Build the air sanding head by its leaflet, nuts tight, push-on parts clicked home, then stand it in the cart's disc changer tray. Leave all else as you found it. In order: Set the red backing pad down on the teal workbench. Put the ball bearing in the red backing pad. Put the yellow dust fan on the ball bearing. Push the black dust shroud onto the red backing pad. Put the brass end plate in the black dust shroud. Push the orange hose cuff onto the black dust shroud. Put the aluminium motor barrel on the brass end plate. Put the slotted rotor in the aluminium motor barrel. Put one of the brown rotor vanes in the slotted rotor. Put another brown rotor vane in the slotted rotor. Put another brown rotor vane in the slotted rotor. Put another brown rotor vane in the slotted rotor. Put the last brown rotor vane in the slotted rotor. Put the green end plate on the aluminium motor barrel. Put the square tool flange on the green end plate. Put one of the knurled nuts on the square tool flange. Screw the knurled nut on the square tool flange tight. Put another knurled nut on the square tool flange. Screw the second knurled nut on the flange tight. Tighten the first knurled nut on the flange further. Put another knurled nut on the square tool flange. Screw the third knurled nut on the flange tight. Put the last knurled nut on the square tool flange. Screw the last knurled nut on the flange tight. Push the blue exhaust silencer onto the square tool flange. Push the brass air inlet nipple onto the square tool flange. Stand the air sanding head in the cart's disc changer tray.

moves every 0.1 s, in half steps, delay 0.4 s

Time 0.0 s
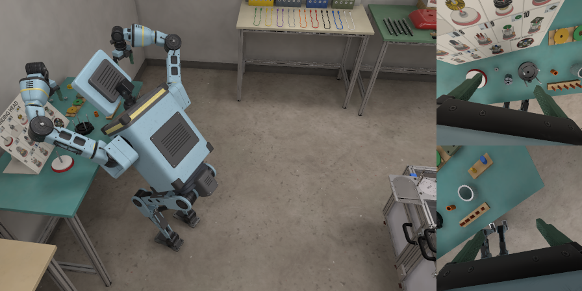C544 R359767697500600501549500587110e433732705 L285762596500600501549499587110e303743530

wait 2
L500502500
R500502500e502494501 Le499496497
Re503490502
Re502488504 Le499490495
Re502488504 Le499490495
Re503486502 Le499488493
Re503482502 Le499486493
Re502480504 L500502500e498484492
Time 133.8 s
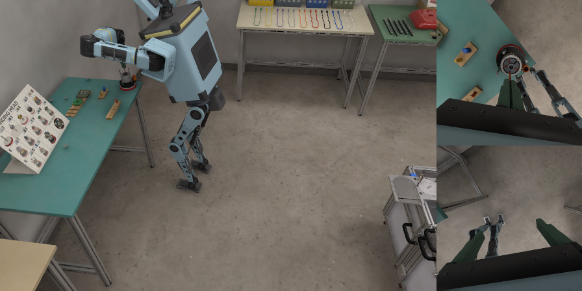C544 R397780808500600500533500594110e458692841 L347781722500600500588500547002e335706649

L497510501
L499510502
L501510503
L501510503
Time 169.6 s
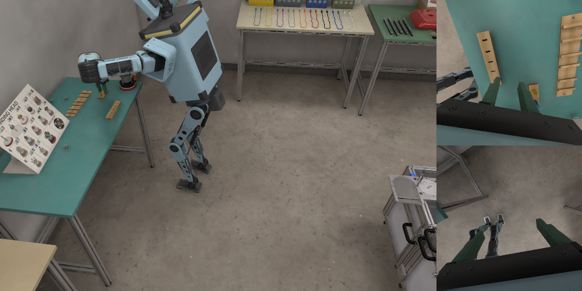C544 R397780808500600500533500594110e458692841 L323793663500600501410500545038e351715594

L463518403499468502500
L464520401498466499500
L463520403500466500500
L463520403500468500500
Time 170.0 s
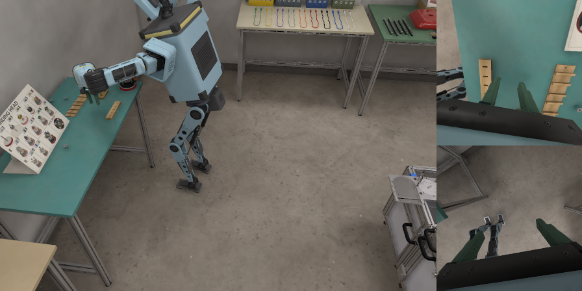C544 R397780807500600500533500594110e458692841 L315797642500600500402500522038e360718583

L462520400499468502500
L463520403499468502500
L463520403499468502500
L463520403500468500500
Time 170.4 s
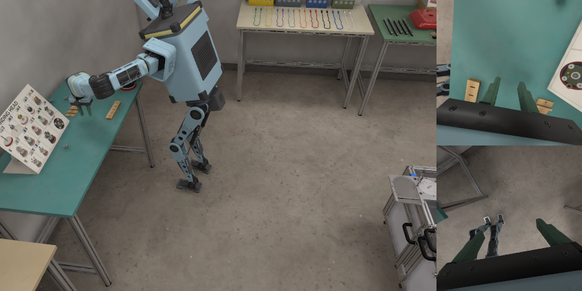C544 R397780808500600500533500594110e458692841 L308802620501600500400501496038e367722578

L463518403500468500500
L465518409497470501500
L469516420497472501500
L477512439499478502500
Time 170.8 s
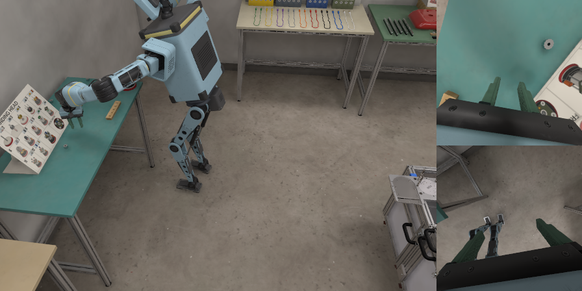C544 R397780808500600500533500594110e458692841 L300806599500600500404500472038e368724577

L485508457499486502500
L493504480
hold
hold
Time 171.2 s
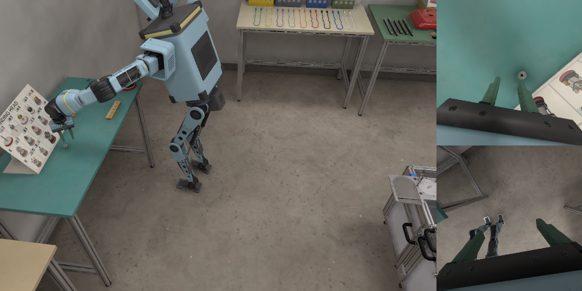C544 R397780808500600500533500594110e458692841 L294809580500600500412500452038e364726580

hold
L491514504
L487530506
L490536506
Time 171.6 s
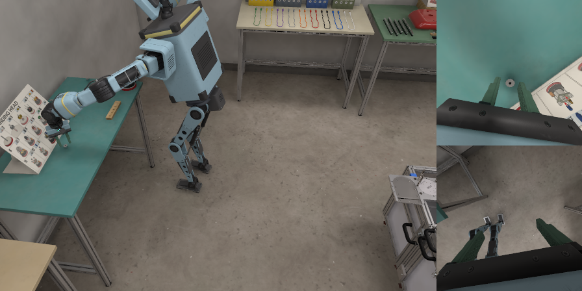C544 R397780808500600500533500594110e458692841 L293810576500600500414500449038e363726580

L496530502
L499518502
hold
hold
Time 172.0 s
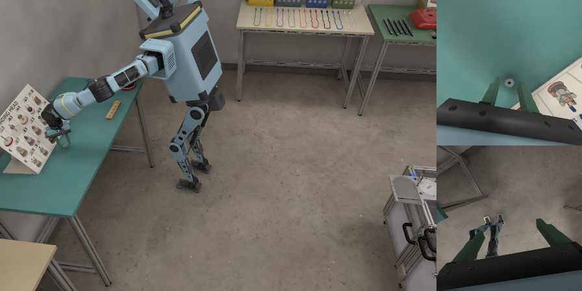C544 R397780808500600500533500594110e458692841 L291814577500600500414500449038e360729583

L500500500501500498462
hold
L500500500500500500500
L500500500
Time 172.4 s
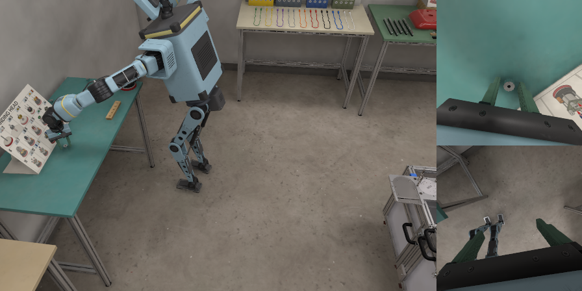C544 R397780808500600500533500594110e458692841 L291817577500600500414500449038e360730584

hold
hold
L501478505500498500500
L506458517500494500500e513472485
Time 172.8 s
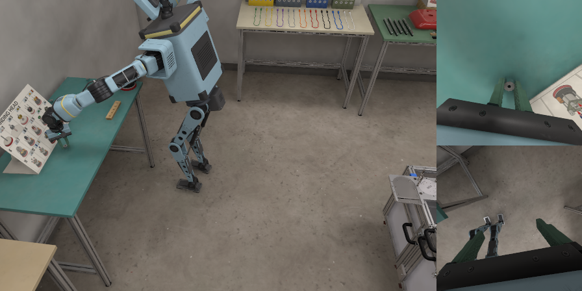C544 R397780808500600500533500594110e458692841 L291817577500600500414500449021e359730584

L518456545500486500500
L529466574500478500500
L535474591500472500500
L539478598500468500500
L539480601501466498500
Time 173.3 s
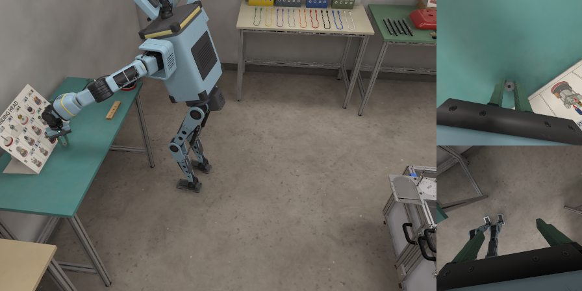C544 R397780808500600500533500594110e458692841 L291812580500600500416500446021e362725581

L538478602501466498500
L541478602501468498500
L539478601502468501500e488488509
L538480602502466501500
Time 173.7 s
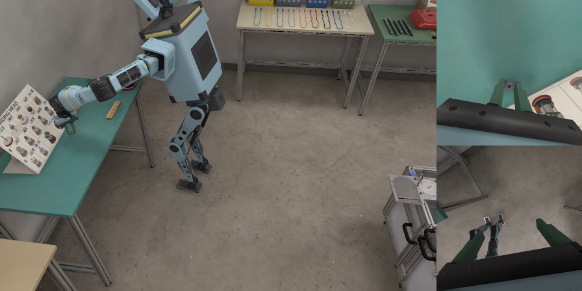C544 R397780808500600500533500594110e458692841 L299807600500600499429499429021e367723578

L538480602500466500500
L539480601501468498500
L541480602501468498500
L539480601500468500500e461480540
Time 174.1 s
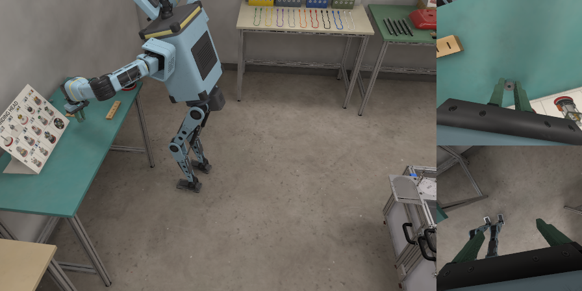C544 R397780808500600500533500594110e458692841 L307802622500600500449500414021e364721580

L539478601500468500500e456478549
L540478603500466500500e454480557
L541480602501466498500e455486559
L538478602502466501500e455478571
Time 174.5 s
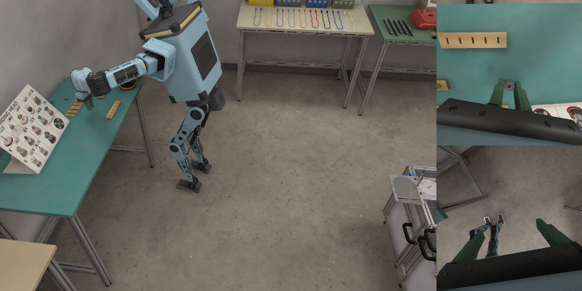C544 R397780808500600500533500594110e458692841 L315797644500600500471500404021e357718587

L539482601500468500500
L538476602500468500500
L540482599501468498500
L538478602503468499500
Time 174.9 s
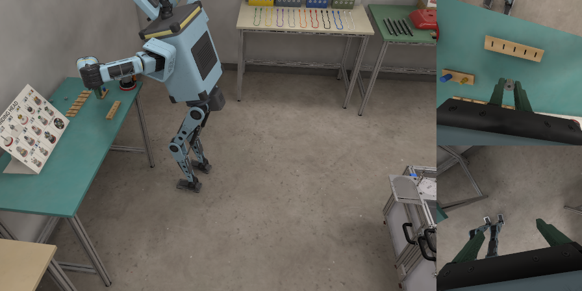C544 R397780808500600500533500594110e458693841 L323793666500600500495500400021e346714600

L539480601500468500500e473482595
L541482602500466500500e478480603
L538486602502466501500e486486602
L540494603502466501500e491496605
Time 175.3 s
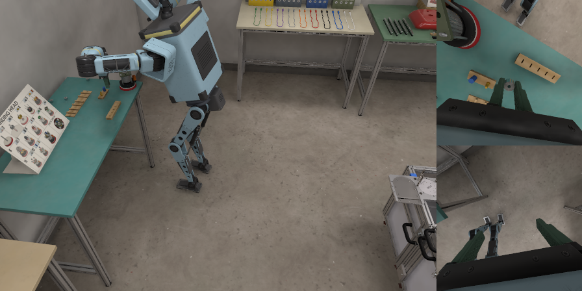C544 R397780808500600500533500594110e458692841 L331788688500600500518500402021e338711618

L540496603500468500500e498498605
L538500595500470500500e504502599
L533498588502472501500e510500588
L528502571503478499500e511502570
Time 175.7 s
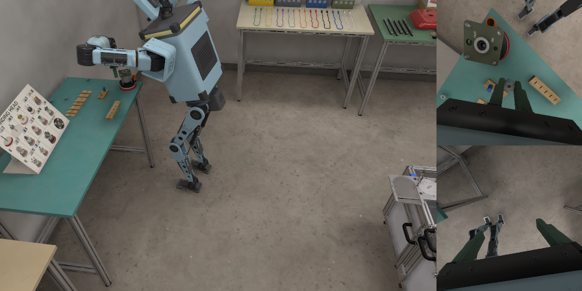C544 R397780808500600500533500594110e458692841 L339785711500600500542500409021e334708641

L520498553502484501500e510502552
L510500527500490500500e506500526
L502500508e502500508
hold
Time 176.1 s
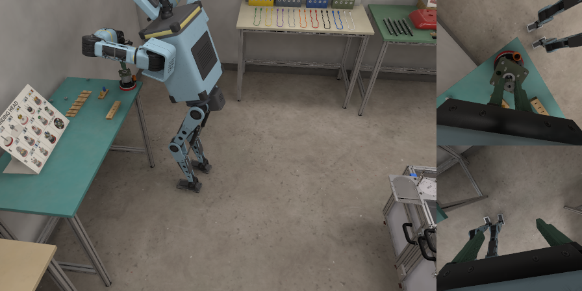C544 R397780808500600500533500594110e458692841 L347785731500600500561500421021e336708660

hold
hold
hold
L502502501
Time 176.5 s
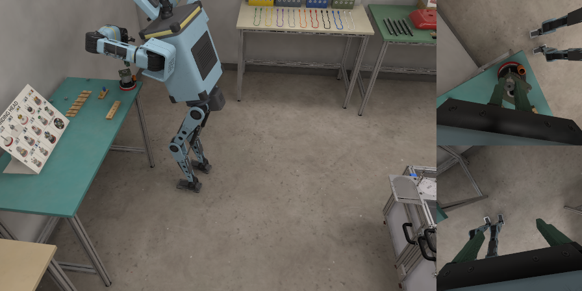C544 R397780808500600500533500594110e458692841 L349785736500600500566500425021e337709664

L503506499
L503510499
L500512500
L500512500
L500510500
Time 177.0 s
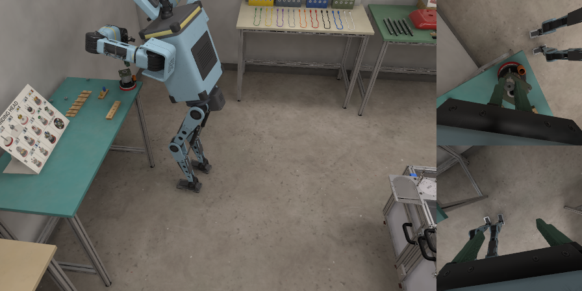C544 R397780808500600500533500594110e458692841 L349785736500600500566500425021e337709664

L502510501
L500510500
L500510500
L500508500
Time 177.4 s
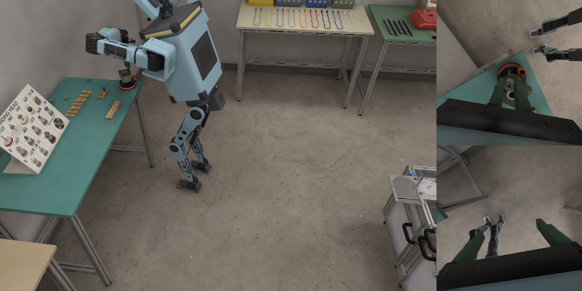C544 R397780808500600500533500594110e458692841 L349788736500600500566500425021e336710664

L500508500
L500500500
hold
hold
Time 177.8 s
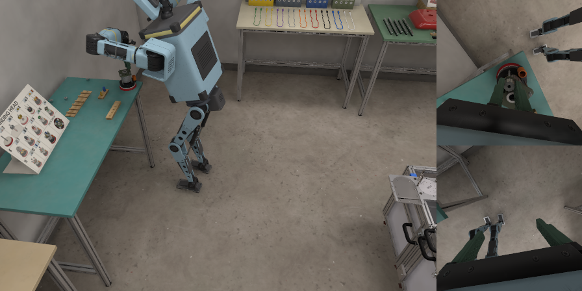C544 R397780808500600500533500594110e458692841 L349790736500600500566500425021e336711665

hold
hold
hold
L500500500500544500500
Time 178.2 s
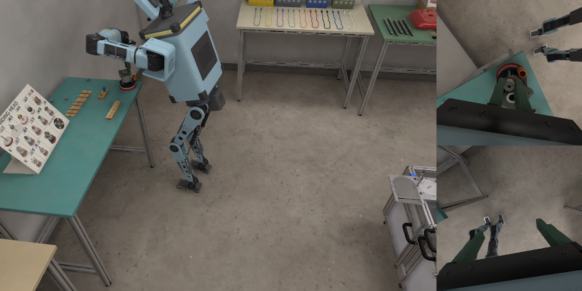C544 R397780808500600500533500594110e458692841 L349790736500600500566500425021e336711665

L500500500500588500500
L500500500500604500500
L499500502500604500500
L499500502500604500500
L499500502500598500500
L499500502500576500500e500500500
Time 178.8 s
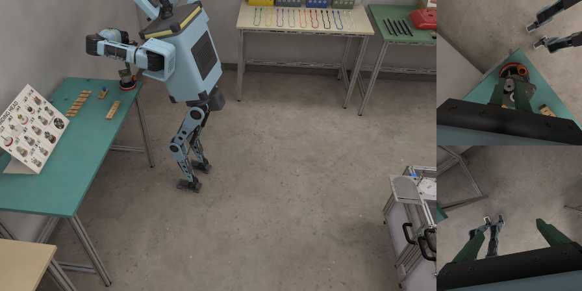C544 R397780808500600500533500594110e458692841 L349790736500600500530500405021e336713664

L499500502500552500500
L499500502500538500500
L499500502500534500500
L501500503500534500500
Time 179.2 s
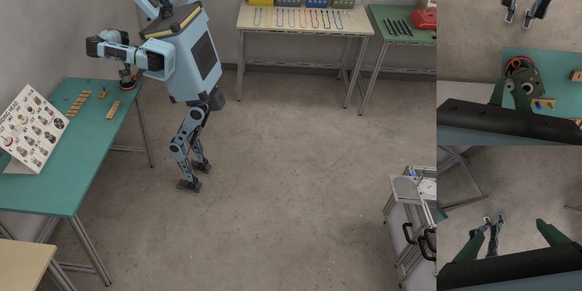C544 R397780807500600500533500594110e458692841 L349790736500600500458500409021e336714664

L501500503500538500500
L501500503500564500500
L499500502500590500500
L499500502501602498500
